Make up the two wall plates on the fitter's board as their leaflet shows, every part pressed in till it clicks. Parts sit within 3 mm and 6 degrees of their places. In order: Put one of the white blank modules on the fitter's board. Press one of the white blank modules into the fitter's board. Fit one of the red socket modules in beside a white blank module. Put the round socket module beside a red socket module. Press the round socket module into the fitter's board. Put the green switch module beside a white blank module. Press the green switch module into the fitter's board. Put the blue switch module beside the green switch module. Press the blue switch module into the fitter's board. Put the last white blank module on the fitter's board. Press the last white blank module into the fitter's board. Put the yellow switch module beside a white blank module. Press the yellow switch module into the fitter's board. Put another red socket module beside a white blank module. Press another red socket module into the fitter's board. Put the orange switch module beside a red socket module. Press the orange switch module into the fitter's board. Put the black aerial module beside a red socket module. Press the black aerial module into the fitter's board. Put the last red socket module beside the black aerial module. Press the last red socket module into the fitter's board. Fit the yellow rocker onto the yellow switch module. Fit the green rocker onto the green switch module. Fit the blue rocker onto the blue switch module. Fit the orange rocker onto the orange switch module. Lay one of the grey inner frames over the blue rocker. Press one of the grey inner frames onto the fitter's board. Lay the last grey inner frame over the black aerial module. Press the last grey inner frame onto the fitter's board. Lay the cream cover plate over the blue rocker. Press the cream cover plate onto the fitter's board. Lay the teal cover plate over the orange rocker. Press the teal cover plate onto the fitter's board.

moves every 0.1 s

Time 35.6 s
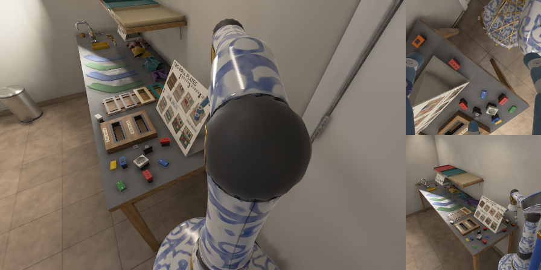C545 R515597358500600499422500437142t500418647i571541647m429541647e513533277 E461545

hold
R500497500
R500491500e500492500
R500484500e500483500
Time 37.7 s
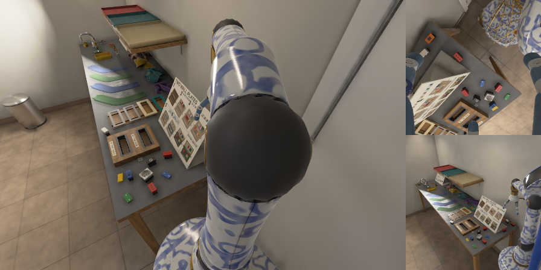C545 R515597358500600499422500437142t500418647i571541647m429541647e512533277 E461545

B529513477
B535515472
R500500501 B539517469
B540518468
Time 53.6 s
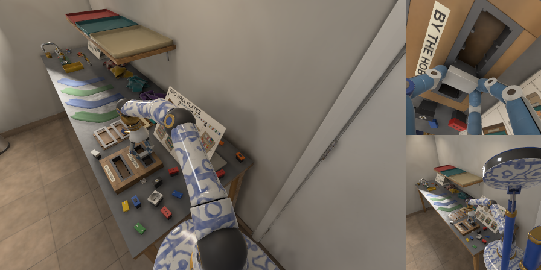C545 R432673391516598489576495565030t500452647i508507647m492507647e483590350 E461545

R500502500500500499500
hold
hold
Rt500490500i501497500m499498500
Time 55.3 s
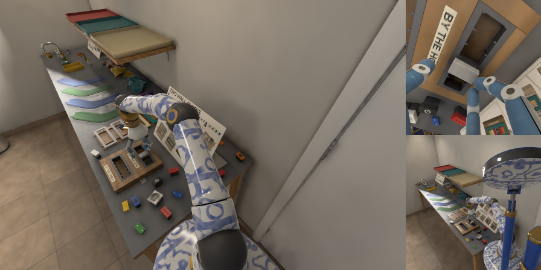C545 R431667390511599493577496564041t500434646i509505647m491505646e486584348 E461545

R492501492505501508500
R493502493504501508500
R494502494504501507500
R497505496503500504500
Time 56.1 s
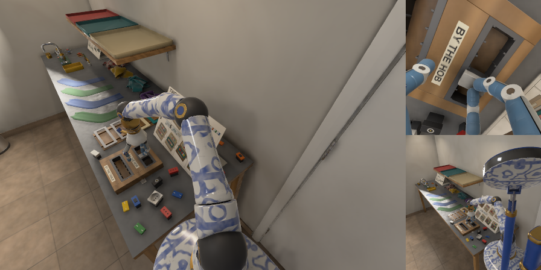C545 R427671388500600500578500563040t500434646i508504646m492504646e492579348 E461545

R499510499m500499500
R499511499
R499510498m499499500
R499508498
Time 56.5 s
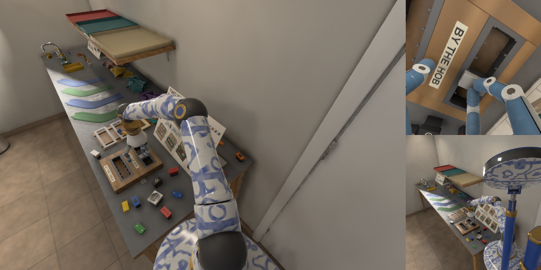C545 R427672388500600501578500563040t500434646i507505646m492504645e491580348 E461545

R499508498
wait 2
R501496497t500502500
R506485495499501500500
R522479491500504500500e522479493
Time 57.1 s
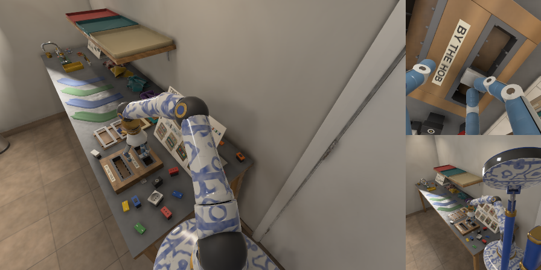C545 R428670386500600500578500563040t500436646i509505647m491504646e494578347 E461545

R538482486500507500500
R546489484500508500500
R548494482499509500500
R549500482499510500500e534477483
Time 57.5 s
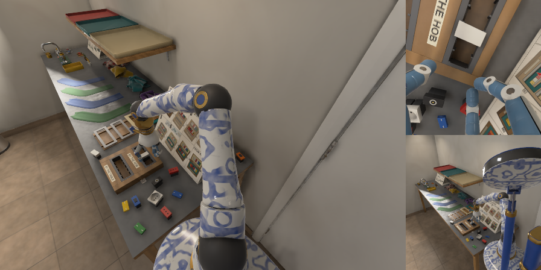C545 R446664380499600501585500553039t500436646i509505647m491504646e508564341 E461545

R549506482499510499500e531482484
R547510483499509499500
R542512485499508500500
R534511488499506500500
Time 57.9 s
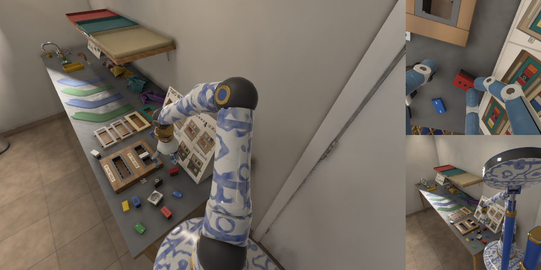C545 R466668372499600501591500541039t500436646i509505647m491504646e520557333 E461545

R524509491499504499500
R512505495499502499500
R504501499
hold
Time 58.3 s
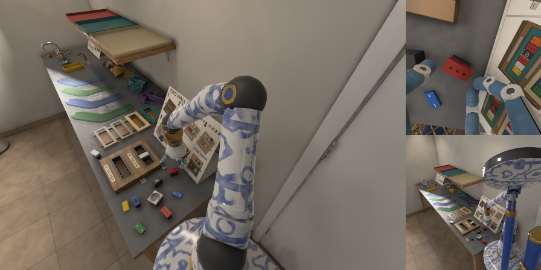C545 R473670370500600500593500537039t500436646i509505647m491504646e522555331 E461545

hold
hold
hold
R500507500t500499500
R500514499e499507508
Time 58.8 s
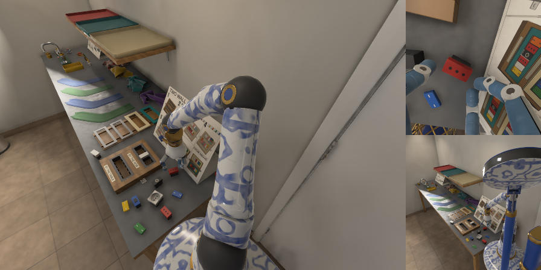C545 R473671370500600500593500537039t500436646i509505647m491504646e522556332 E461545

R499514499500501500500e499507508
R498511499e498505506
R498508499
R498506499
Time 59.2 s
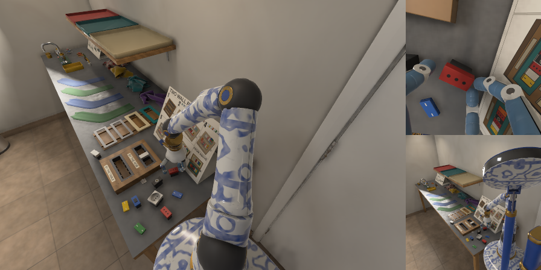C545 R472677369500600500593500537040t500435646i509505647m491504646e521559335 E461545

hold
R499501500
hold
hold
Rt500512501
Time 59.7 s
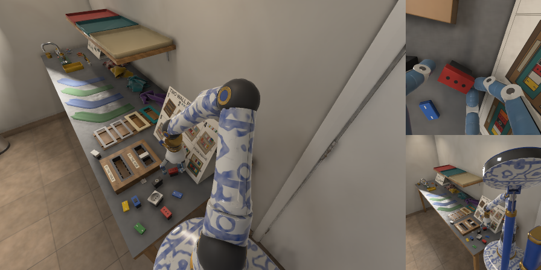C545 R472678369500600500593500537040t500435646i509505647m491504646e521559335 E461545

hold
Rt500512500
Rt500512500
Rt500512499
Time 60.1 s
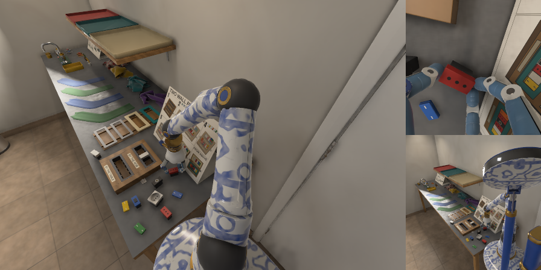C545 R472678369500600500593500537032t500448647i509505647m491505646e521559335 E461545

Rt500512499
Rt500513499
Rt500513498i500498500m500498500
Rt500513498i500498500
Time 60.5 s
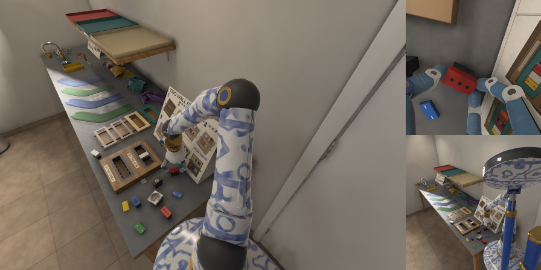C545 R472678369500600500593500537031t500452647i509508648m491508647e521559335 E461545

Rt500513498i500498500m500497500
hold
hold
R500493500
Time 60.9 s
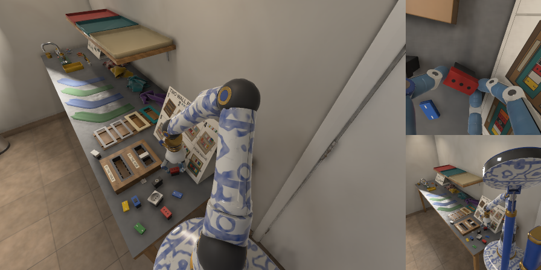C545 R472677369500600500593500537032t500454647i508510648m491509648e521559335 E461545

R500485499
R500482499
R500485500
R500491501
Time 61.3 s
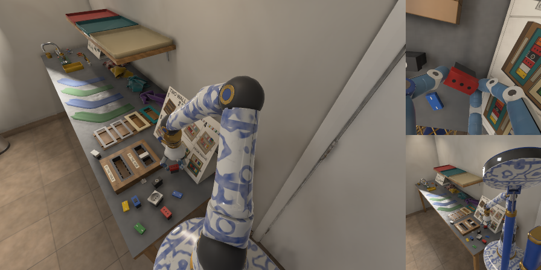C545 R472671369500600500593500537032t500455647i509511648m490510648e522556332 E461545

hold
hold
hold
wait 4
R491494505501498500500
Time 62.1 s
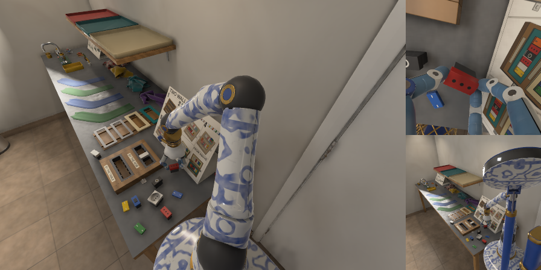C545 R472670369500600500593500537032t500455647i509511648m490510648e522555331 E461545

R480487512501496500500e494505506
R470482519501494500500e489509510
R464479524502493500500e483511513
R459479525502492500500
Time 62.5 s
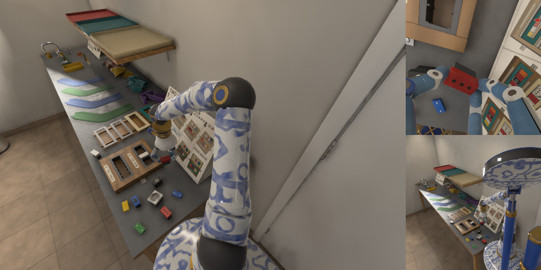C545 R460663377500600502590499544032t500455647i509511648m490510648e517559335 E461545

R458482526502491500500
R456487527502490499500
R455493526502490499500e466526518
R456503524502491498500e463531518
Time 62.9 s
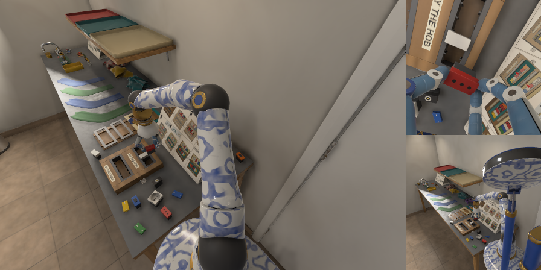C545 R441657389501600503582497557032t500455647i509511648m490510648e503568343 E461545

R461512521501491497500e461533515
R472518514501493497500e468529510
R482519507501495498500
R492511502500497499500
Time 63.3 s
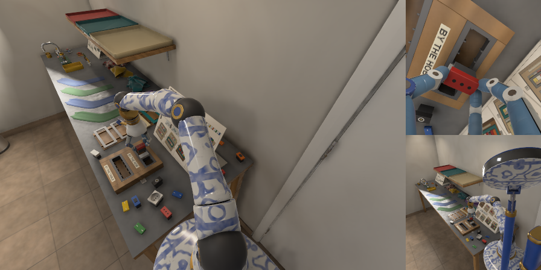C545 R428664395505600503575494565032t500455647i509511648m490510648e489581348 E461545

R498503501
R500500500501500500500
hold
hold
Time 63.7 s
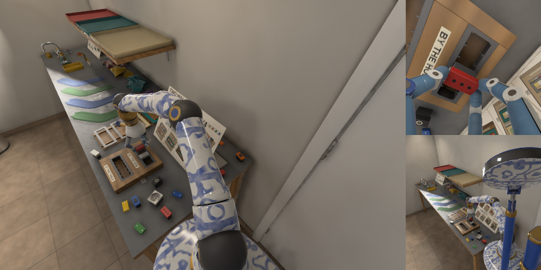C545 R427665395506600504575493566032t500455647i509511648m490510648e488581348 E461545

R501504501
R501508501
R500510500500501500500
R500510499
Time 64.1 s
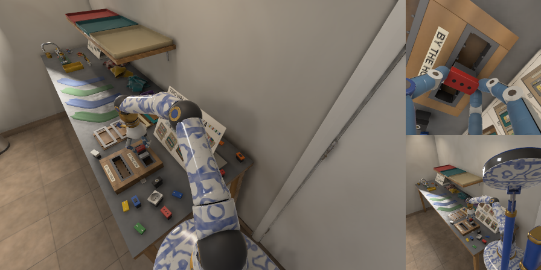C545 R427667396505600504575493566032t500455647i509511648m490510648e488582348 E461545

R500510500
R500510500
R500511500
R500510500
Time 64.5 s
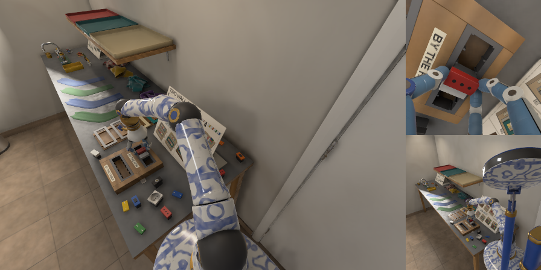C545 R427672396505600504575493565032t500455647i509511648m490510648e487584349 E461545

R500508500
hold
hold
Rt500490500i500493498m502492498
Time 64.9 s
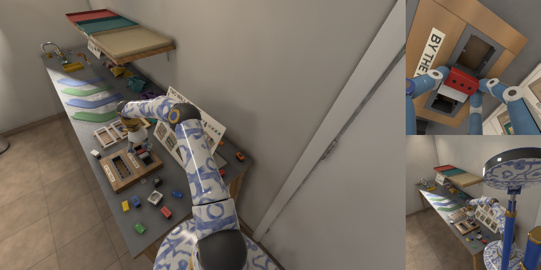C545 R427673396505600504575493565032t500455647i508511648m491510648e487585349 E461545

Rm503491497
Rt500490500i499493498
Rt500490499i498492497m503492497
Rt500491499m502492498
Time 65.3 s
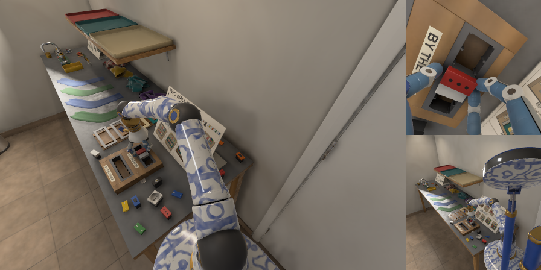C545 R428674396506600504575493565034t500445647i508507647m492506646e487585349 E461545

Rt500494500i498492497
hold
hold
hold
R500488500
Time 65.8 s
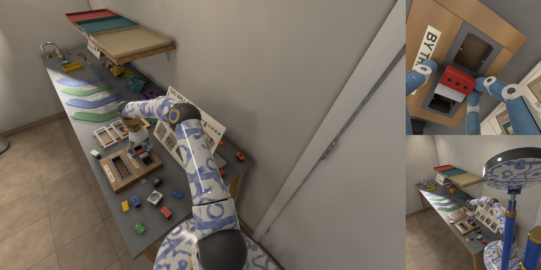C545 R428673396506600504575493565038t500437647i509504646m492504646e487585349 E461545

R501477501500500501500
R495482495498501503500t500498501i500502501m499502501
R488497489497502505500t500498500i501506502m498507501e502502503
R487506490497502504500i501505502m499506501
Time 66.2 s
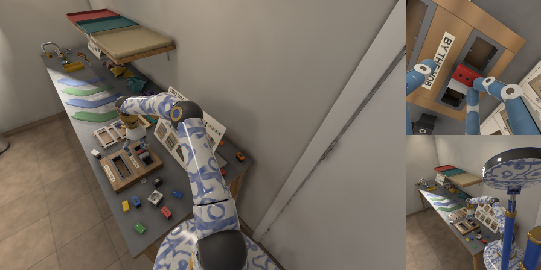C545 R425669393501600501577498564039t500435647i508505646m492505646e489583348 E461545

R491507493498501503500m500502501
R495507496m500499500
R498508498i501499500
R499509499i502498500m498497500
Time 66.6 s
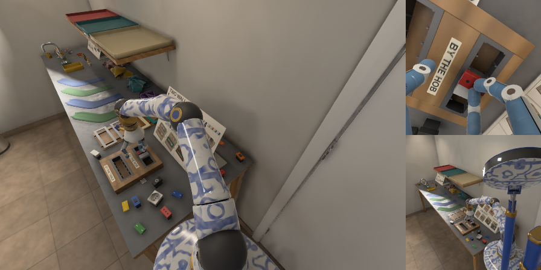C545 R423671392499600501577500564038t500435647i507505646m493505646e488584349 E461545

R499511499499500500500i502499500m497497501
R499512499i502499501m496497501
R499511499m496497501
hold
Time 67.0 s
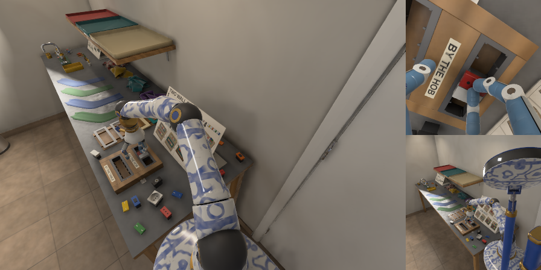C545 R423672392499600500577500563038t500435647i507504645m493504645e488585350 E461545

R499508498
hold
hold
R500497497499499500500t500501500m497502504
R501488494499497500500m498503504
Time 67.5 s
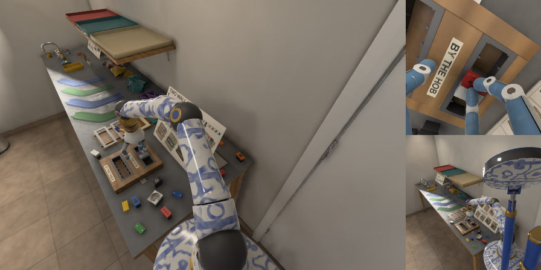C545 R423671391499600500577501564040t500436647i509504646m490504647e488584349 E461545

R504484490500491500500m499504503
R506486486500485500500m501501499
R507490484500482499500m501499498
R507492483499481499500e513490498
